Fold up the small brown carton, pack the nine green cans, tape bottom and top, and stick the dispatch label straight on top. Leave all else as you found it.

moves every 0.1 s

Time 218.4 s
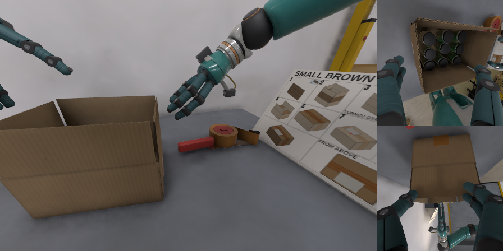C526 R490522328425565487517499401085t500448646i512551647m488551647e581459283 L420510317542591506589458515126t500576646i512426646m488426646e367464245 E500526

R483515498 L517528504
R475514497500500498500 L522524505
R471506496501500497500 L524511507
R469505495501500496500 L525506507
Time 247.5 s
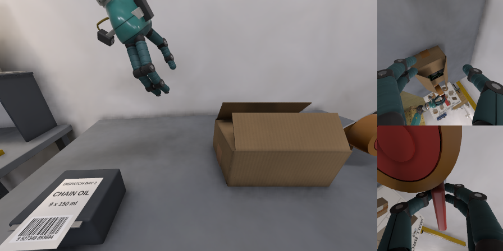C526 R641528332505497600440420501016t500481645i512514646m488514646e637475222 L485506334544583533517456588086t500552646i512449647m488449646e399471277 E500526

L562497498485496497500
L562497498485496498500
L562499498485496498500
L560507498483495497500
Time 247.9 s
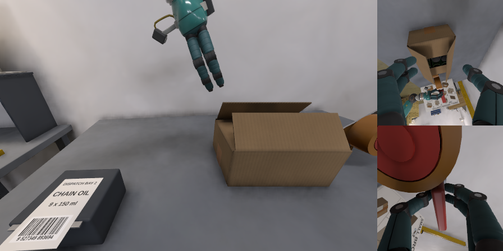C526 R641528332505497600440420501016t500481645i512514646m488514646e637475222 L515506332546588514509480598086t500552646i512449647m488449646e426469287 E500526

L555516498481494496500
L537524499483495496500
L518526500488496497500
L505518501494498499500
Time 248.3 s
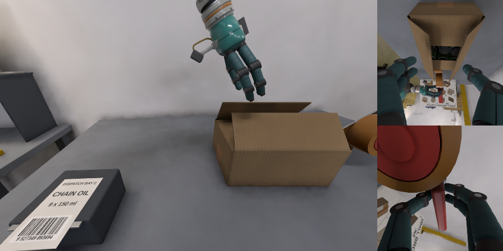C526 R641528332505497600440420501016t500481645i512514646m488514646e637475222 L533515331550587494502505600086t500552646i512449647m488449646e446474287 E500526

hold
L499500500500500500500
hold
R499500499 L499503500
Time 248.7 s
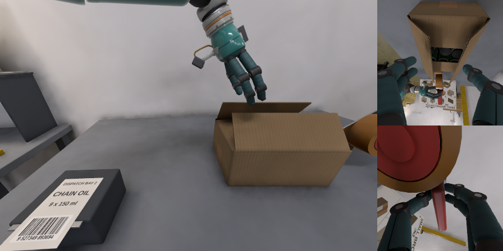C526 R641528332505497600440420501016t500481645i512514646m488514646e637475222 L533516331550587493502507600086t500552646i512449647m488449646e447475287 E500526

R495500498503503499500 L499515500
R490501496505506497500 L499529500
R488502497504505498500 L500534500
R490500498503503499500 L500532500
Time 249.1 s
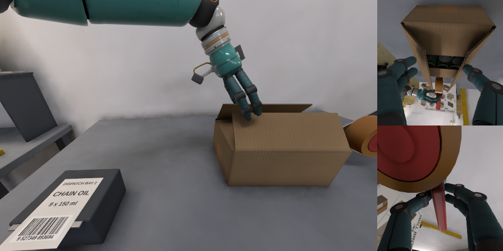C526 R638529331510493599438422500016t500481645i512514646m488514646e636478222 L533525331550586493502507600087t500552645i512449647m488449646e447480286 E500526

R491499499 L500530500
R490500500500500501500 L499528499t500499500i500501500
R492501501500500504500 L499523499
R494504501500500508500 L499519500
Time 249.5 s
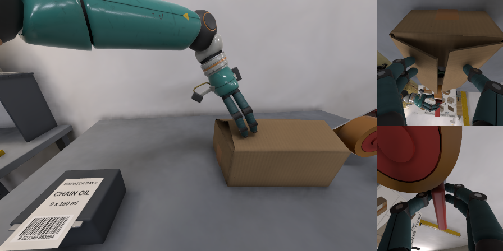C526 R634529330512491599438421500016t500481645i512514646m488514646e636479223 L533536331550586494502506600087t500552645i512447646m488449646e448486286 E500526

R498509501500500514500 L499515501i500504500
R501511501500500518500 L499513500
R501512501500500520500i500486495 L499511500i500503501
R499511501500500519500 Lt500503500
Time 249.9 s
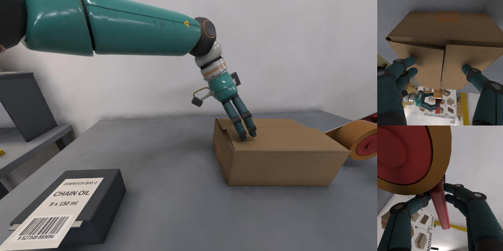C526 R635534330514494599458409500016t500480645i512512645m488515646e636482223 L533538331550586493502507600084t500550645i512448645m488449646e448487285 E500526

R497507501500499513500i500489496 L499509500t500503501i500503502
Lt500504501
hold
hold
